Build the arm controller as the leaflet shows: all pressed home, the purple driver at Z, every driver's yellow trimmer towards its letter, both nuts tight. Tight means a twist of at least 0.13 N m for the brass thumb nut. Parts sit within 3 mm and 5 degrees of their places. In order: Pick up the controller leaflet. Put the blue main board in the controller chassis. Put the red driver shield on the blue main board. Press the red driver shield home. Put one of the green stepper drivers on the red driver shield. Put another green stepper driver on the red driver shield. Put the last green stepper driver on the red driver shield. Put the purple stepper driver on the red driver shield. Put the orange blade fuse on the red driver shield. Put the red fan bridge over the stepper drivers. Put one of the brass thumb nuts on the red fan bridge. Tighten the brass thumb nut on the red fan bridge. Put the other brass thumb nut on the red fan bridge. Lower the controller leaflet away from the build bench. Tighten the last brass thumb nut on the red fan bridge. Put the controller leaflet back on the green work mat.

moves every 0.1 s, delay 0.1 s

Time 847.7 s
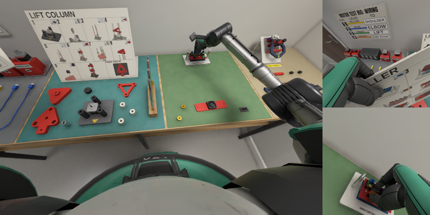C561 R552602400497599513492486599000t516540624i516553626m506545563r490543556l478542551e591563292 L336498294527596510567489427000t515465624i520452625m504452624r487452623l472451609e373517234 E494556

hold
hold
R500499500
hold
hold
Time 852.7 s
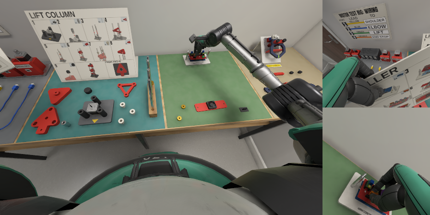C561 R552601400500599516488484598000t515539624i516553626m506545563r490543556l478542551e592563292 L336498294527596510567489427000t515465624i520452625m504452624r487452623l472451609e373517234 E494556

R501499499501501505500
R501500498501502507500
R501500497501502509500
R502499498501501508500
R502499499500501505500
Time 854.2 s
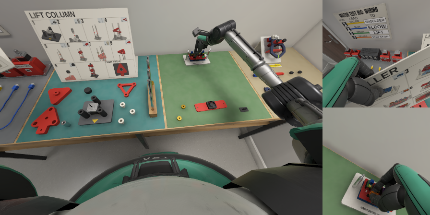C561 R552601399492599506494493600000t515539624i516553626m506545563r490543556l478542551e590562294 L336498294527596510567489427000t515465624i520452625m504452624r487452623l472451609e373517234 E494556

R500499501498500499500 Lt502479492i499516492m501505497
hold
hold
Lm500506496
R501501499501500500500
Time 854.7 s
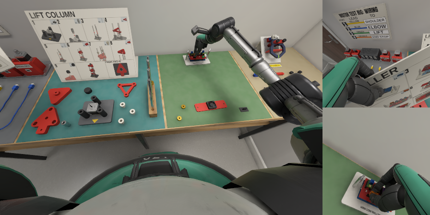C561 R552601400492600504494495600000t515539624i516553626m506545563r490543556l478542551e589561295 L336498294527596510567489427000t515465624i520452625m505452624r487452623l472451609e373517234 E494556

R501503499506501499500
R501504498511502498500
R500504497509501499500 Lm500505497
R501504498
R501506500
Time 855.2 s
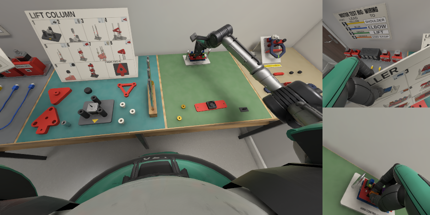C561 R552602400494598516495483598000t515539624i516553626m506545563r490543556l478542551e592564291 L336498294527596510567489427000t515465624i520452625m503452623r487452623l472451609e373517234 E494556

R501507500 Lm501503498
R501508500
R502509500
R502511500
R502512500 Lm501505497
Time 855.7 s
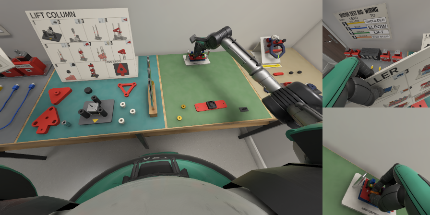C560 R552603400494598517495483598000t515539624i516553626m506545563r490543556l478542551e592565291 L336498294527596510567489427000t515465624i520452625m504451623r487452623l472451609e373517235 E494556

hold
R502501501499500500500
hold
hold
hold
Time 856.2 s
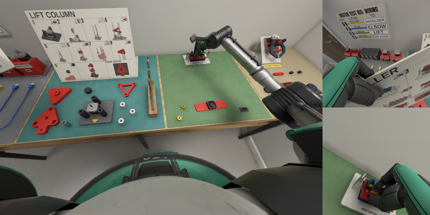C561 R552603400494598517495483598000t515539624i516553625m506545563r490543556l478542551e592565290 L336498294527596510567489427000t515465624i520452625m505452623r487452623l472451609e373517234 E494556

hold
hold
R502502500t501511496i502488495
Rt500501500i500500501
Rt500499500i500501500
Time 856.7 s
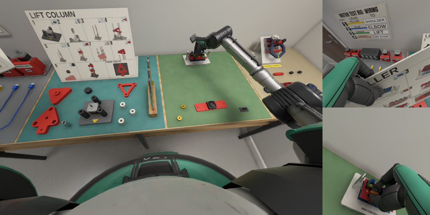C561 R552603400494598517495483598000t515538624i516554626m506545563r490543556l478542551e592565290 L336498294527596510567489427000t515465624i520452625m505452623r487452623l472451609e373517234 E494556

Rt500498500i500501499
Rt500498500i500502499
Rt500499500i499505500
Rt501496500i499511499m500499504r500498503l501498502
R500500499t500495500i498513498m500499506r500499503l501498503
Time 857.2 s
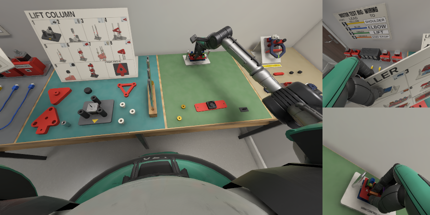C561 R552603400494598516495483598001t515534624i516556627m506545564r490542557l478541552e592565290 L336498294527596510567489427000t515465624i520452625m505452623r487452623l472451609e373517234 E494556

Rt500497500i499508498r500498506l500498505
Rt499500500i499506500r500500504
Rt500502500i499505501m500500502r500500502
Rm500500502r500500502l501500502
R501499501499500499500i499505502m500500502r500500502
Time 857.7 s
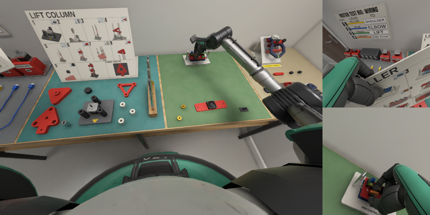C561 R552603399494598516495483598005t515532624i516561624m507544570r490541563l478539557e592565290 L336498294527596510567489427000t515465624i520452625m505452623r487452623l472451609e373517234 E494556

R500497501497499498500m500500502r500500502l501500502
R500494502494498498500m500500502r500500502l500500502
R500490503491496497500i499504502m500500502
R500488502491496496500i500501501m500500502r500499501
R500489501492497497500i500498500r500499501
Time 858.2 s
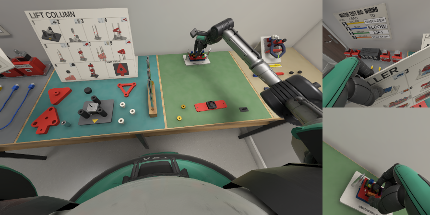C561 R552599400499600505490495599007t515533624i515565626m507544573r490541565l478539560e589560295 L336498294526596510567489427000t515465624i520452625m505452623r487452623l472451609e373517234 E494556

R500493500494498498500i500496499m499500502
hold
Ri500498500m500500501
hold
hold
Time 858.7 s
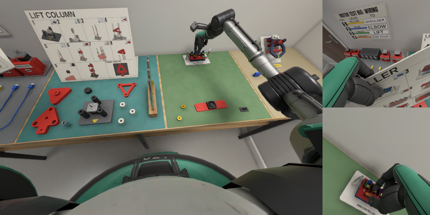C561 R552598400500600499488501599005t515533624i515561626m506544574r490540566l478539560e587558297 L336498294527596510567489427000t515465624i520452625m505452623r487452623l472451609e373517234 E494556

R499500499501500496500t500503499i500496499
R497501499501499491500t500501500i500498500
R496502500502499488500t500501500
R496504499502500486500i500501500
R496504499502500486500
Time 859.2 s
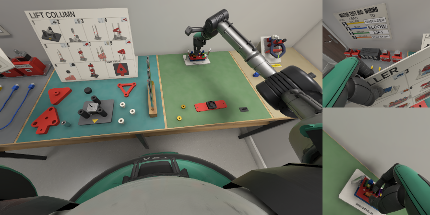C561 R551599399517599502488500599002t515534624i516559626m506544574r490540566l478539560e584558299 L336498294527596510567489427000t515465624i520452625m505452623r487452623l472451609e373517234 E494556

R496503500502500486500
R497504500501500489500
R498505500501500492500
R501506500
R503506500
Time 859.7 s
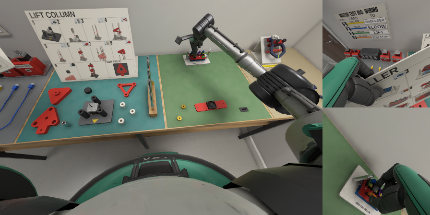C561 R551601400534594504488500599002t515534624i516559625m506544575r490540566l478539560e581558300 L336498294527596510567489427000t515465624i520452625m505452623r487452623l472451609e373517234 E494556

R503505499
R502503499
hold
Lt503479492m500504498r500502499
hold
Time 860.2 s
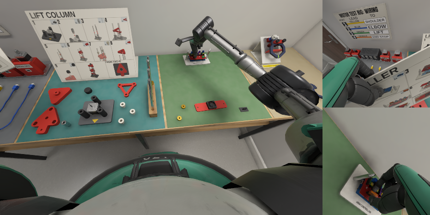C561 R551602400534594504488500599002t515534624i516559625m506544575r490540566l478539560e581559300 L336498294527596510567489427000t515465624i520452625m504452623r487452623l472451609e373517234 E494556

hold
Rt500505500i500496500
hold
Ri501496500
Rt500503500i501495500
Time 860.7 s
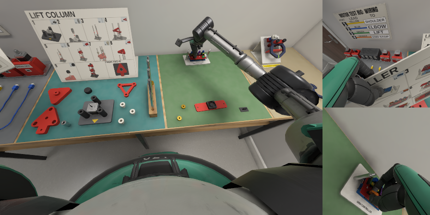C561 R551603400534594504488500599000t515538624i516556626m506544575r490540566l478539560e581559300 L336498294527596510567489427000t515465624i520452625m504452623r487452623l472451609e373517234 E494556

Rt501507498i501493498m500500499r500500499l501500499
Rt502516494i503485493m500500497r500500497l501500497
Rt503522490i504479489
R500499500500500502500m500500497r500500497l501500497
R500497500499500505500t502521491i503478490m500500497r500500497l501500497
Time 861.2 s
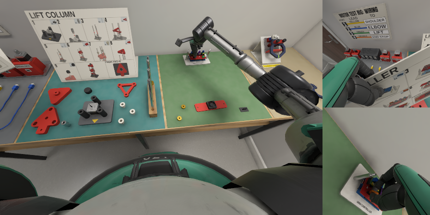C561 R551603400533594504488500599000t515540624i517554625m506544571r490540563l479539557e581559300 L336498294527596510567489427000t515465624i520452625m504452623r487452622l472451609e373517234 E494556

R502496499499500508500i504479490m500500497r500500497
R503496500499500511500m500500497r500500497l500500498
R503497500499500512500
R503498500498500513500t504521491m500500497r500501497l500501498
R504499501498500513500
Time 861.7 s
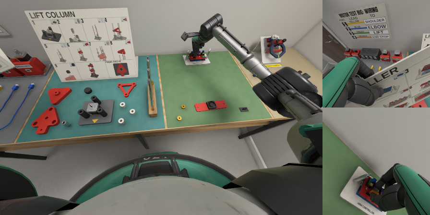C561 R551601400514599501487500599000t514540624i516554625m507544567r490540559l479539553e584559298 L336498294527596510567489427000t515465624i520452625m504452623r487452622l472451609e373517234 E494556

R504499501499500512500m500500497
R503499500499500509500m500500497r500501499l500501499
R502499499499500505500
hold
Rm500501499r499501499l500501499
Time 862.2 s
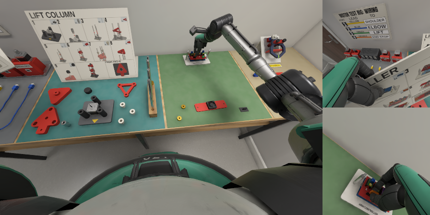C561 R552601400500600499487501599000t515540624i516554625m507544563r490541557l479541551e586560297 L336498294527596510567489427000t515465624i520452625m504452623r487452622l472451609e373517234 E494556

hold
hold
R500500499502502501500
R500500499504503501500e507501495
R501501499506505502500
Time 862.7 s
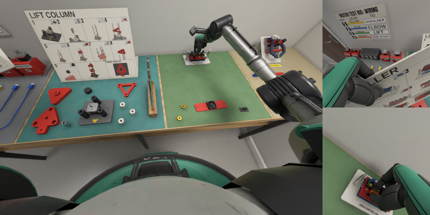C561 R552601399500600502490498599000t515540624i516554625m507545563r490542556l478542551e588560296 L336498294527596510567489427000t515465624i520452625m504452623r487452622l472451609e373517234 E494556

R500501499507506502500
R500501498506505502500
R501500499504503502500
R501500499
R500499500501500500500
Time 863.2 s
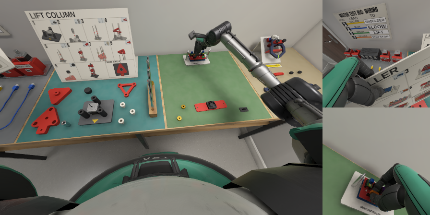C561 R552602399497599511497489599000t515540624i516554625m507545563r490542556l478542551e590563293 L336498294527596510567489427000t515465624i520452625m504452623r487452622l472451609e373517234 E494556

hold
hold
R501501499
hold
Lt501479492m500503499r501503499
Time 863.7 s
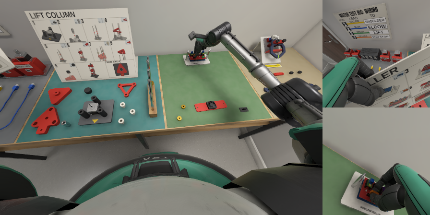C561 R552602399497599512497488599000t515540624i516554625m507545563r490542556l478542551e591563292 L336498294527596510567489427000t515465624i520452625m504452623r487452622l472451609e373517234 E494556

hold
hold
hold
R500501499
Rt505521491r500501500
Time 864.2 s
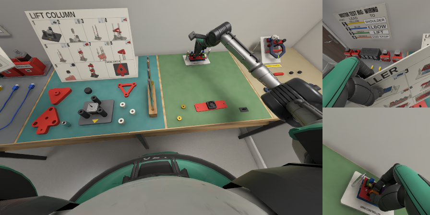C561 R552602399497599512497488599000t515540624i516554625m507545563r490542556l478542551e591563292 L336498294527596510567489427000t515465624i520452625m504452624r487452623l472451609e373517234 E494556

R501502500
R501503500
R500503500
hold
hold
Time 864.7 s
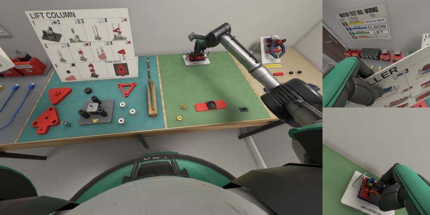C561 R552603400497599512497488599000t515540624i516554625m507545563r490543556l478542551e591563292 L336498294527596510567489427000t515465624i520452625m504452624r487452623l472451609e373517234 E494556

R501500500
hold
hold
hold
hold
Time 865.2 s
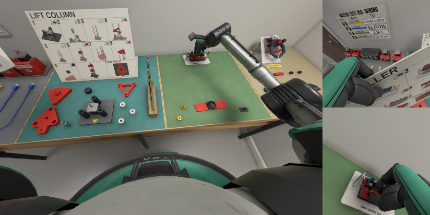C561 R552603399497599512497488599000t515540624i516554625m507545563r490543556l478542551e591563292 L336498294527596510567489427000t515465624i520452625m504452624r487452623l472451609e373517234 E494556

hold
R500500500
hold
R499501500
hold
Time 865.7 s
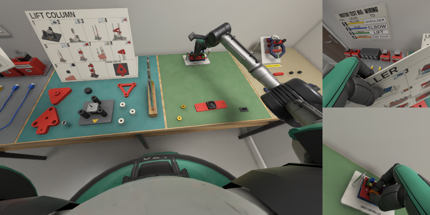C561 R552603399497599512497488599000t515540624i516554625m507545563r490543556l478542551e591563292 L336498294527596510567489427000t515465624i520452625m504452624r487452623l472451609e373517234 E494556

R499502500
R500503500
R500503499
R500503499
R500504500
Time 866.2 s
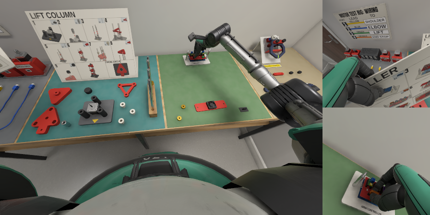C561 R552603399497599512497488599000t515540624i516554625m507545563r490543556l478542551e591563292 L336498294527596510567489427000t515465624i520452625m504452624r487452623l472451609e373517234 E494556

R500505500
hold
R500505500
R500506500
hold
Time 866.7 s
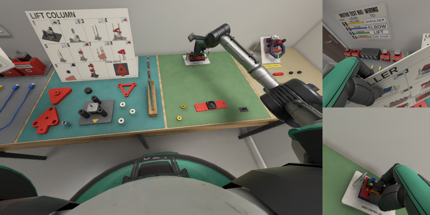C561 R552603400497599512497488599000t515540624i516554625m507545563r490543556l478542551e590564293 L336498294527596510567489427000t515465624i520452625m504452624r487452623l472451609e373517234 E494556

hold
hold
hold
R501506500
R501507500
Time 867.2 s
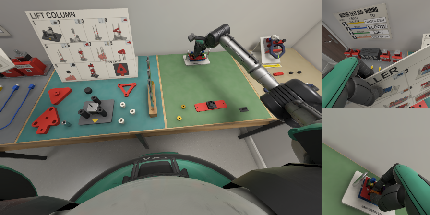C561 R552603400497599512497488599000t515540624i516554625m507545563r490543556l478542551e590564293 L336498294527596510567489427000t515465624i520452625m504452624r487452623l472451609e373517234 E494556

R501507499
R501508499
hold
R500508500
R500509500
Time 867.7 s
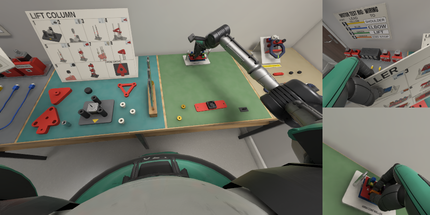C560 R552604400497599512497487599000t515540624i516554625m507545563r490543556l478542551e590564292 L336498294527596510567489427000t515465624i520452625m504452624r487452623l472451609e373517234 E494556

hold
hold
R500503499t504515494i503484493
R500500500t502505498i501494498
R500500500t500499500i500500499
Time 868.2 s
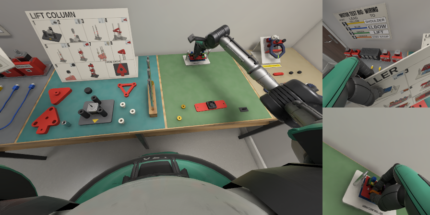C561 R552604399497599512497488599000t515540624i516555625m507545563r490543556l478542551e590564292 L336498294527596510567489427000t515465624i520452625m504452624r487452623l472451609e373517234 E494556

R500499500t500499500i500501500
R500494499t500499500i500502500
R501486500t500498500i500502500
R501476500t500498500
R500468500
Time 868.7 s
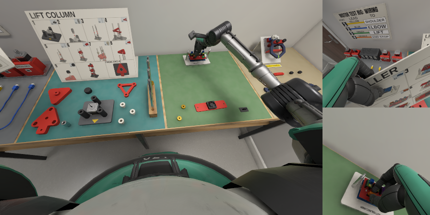C561 R552599399497599512497488599000t515537624i516557625m507545563r490543556l478542551e591562293 L336498294527596510567489427000t515465624i520452625m504452624r487452623l472451609e373517234 E494556

R500464500t500498500i499502500m500499505r500499502l500498504
R501465500t500498500m500499504r500498506l500499503
R501471500t500498500m500499507r500500505l501498506
R500480500i500501500r500500502l501500503
R499489500m499501504r500500502l500500503
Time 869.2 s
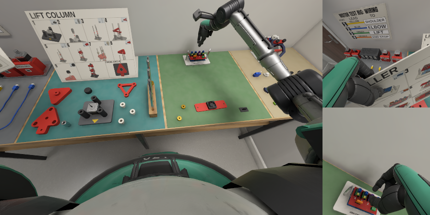C561 R552582399497599512497488599002t514534624i516560625m507543570r490542562l479540556e591557295 L336498294527596510567489427000t515465624i520452625m504452624r487452623l472451609e373517234 E494556

Rt501499501m499500502r500500502l500500502
Rm500500502r500500502
Rm500500502r500500502
R501500499m500500502l500500501
Rm500500502 B498496500
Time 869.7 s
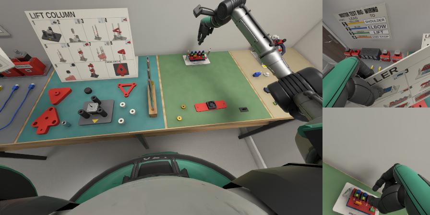C561 R552581399497599512497488599004t515533625i516560625m506544573r490541564l478540559e591557295 L336498294527596510567489427000t515465624i520452625m504452624r487452623l472451609e373517234 E494556

Rr500499501 B495488500
Rl501499501 B492479500
Rr500499501 B489472500
B486465500
B483460500
